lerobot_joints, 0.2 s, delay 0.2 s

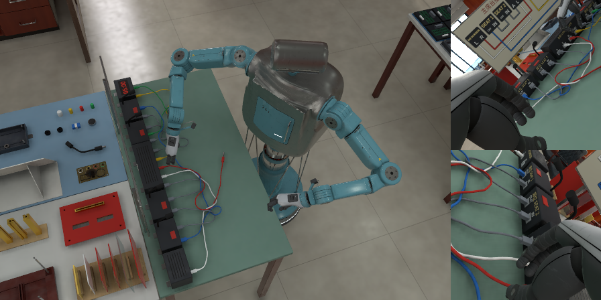R joints 51 63 -66 106 53 -44 18, 488 -284 85, 3 -5 -100, 87 49 0, 25, tips 16 27 124, 21 67 125, 4 67 126. L joints 9 70 -15 123 85 -40 -22, 419 250 182, 19 -23 -96, -62 73 -30, 28, tips 15 -25 125, 21 -68 126, 4 -68 125. Torso joints 348. Base. Camera 1186 519 1795, -44 -32 -84, -64 77 4
{"right_j1.pos": 50.7, "right_j2.pos": 63.0, "right_j3.pos": -66.0, "right_j4.pos": 106.2, "right_j5.pos": 52.7, "right_j6.pos": -44.1, "right_j7.pos": 17.7, "right_grip.pos": 26, "right_thumb_x.pos": 15.7, "right_thumb_y.pos": 27.5, "right_thumb_z.pos": 124.3, "right_index_x.pos": 21.4, "right_index_y.pos": 67.1, "right_index_z.pos": 125.4, "right_middle_x.pos": 4.1, "right_middle_y.pos": 66.8, "right_middle_z.pos": 125.8, "left_j1.pos": 8.8, "left_j2.pos": 70.2, "left_j3.pos": -14.8, "left_j4.pos": 123.2, "left_j5.pos": 85.0, "left_j6.pos": -39.7, "left_j7.pos": -21.8, "left_grip.pos": 29, "left_thumb_x.pos": 15.2, "left_thumb_y.pos": -25.1, "left_thumb_z.pos": 124.6, "left_index_x.pos": 21.2, "left_index_y.pos": -68.0, "left_index_z.pos": 125.6, "left_middle_x.pos": 4.2, "left_middle_y.pos": -68.2, "left_middle_z.pos": 125.2, "t1.pos": 348.0, "forward.pos": 0.0, "left.pos": 0.0, "turn_left.pos": 0.0}

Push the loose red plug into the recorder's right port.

{"right_j1.pos": 42.4, "right_j2.pos": 60.3, "right_j3.pos": -60.8, "right_j4.pos": 117.8, "right_j5.pos": 28.3, "right_j6.pos": -62.0, "right_j7.pos": 56.3, "right_grip.pos": 27, "right_thumb_x.pos": 15.3, "right_thumb_y.pos": 26.8, "right_thumb_z.pos": 124.3, "right_index_x.pos": 21.4, "right_index_y.pos": 67.5, "right_index_z.pos": 125.4, "right_middle_x.pos": 4.0, "right_middle_y.pos": 67.2, "right_middle_z.pos": 125.8, "left_j1.pos": 8.8, "left_j2.pos": 70.2, "left_j3.pos": -14.8, "left_j4.pos": 123.2, "left_j5.pos": 85.0, "left_j6.pos": -39.8, "left_j7.pos": -21.8, "left_grip.pos": 29, "left_thumb_x.pos": 15.0, "left_thumb_y.pos": -25.3, "left_thumb_z.pos": 124.6, "left_index_x.pos": 21.2, "left_index_y.pos": -68.4, "left_index_z.pos": 125.1, "left_middle_x.pos": 4.2, "left_middle_y.pos": -68.1, "left_middle_z.pos": 125.3, "t1.pos": 348.0, "forward.pos": 0.2, "left.pos": -0.1, "turn_left.pos": 0.0}
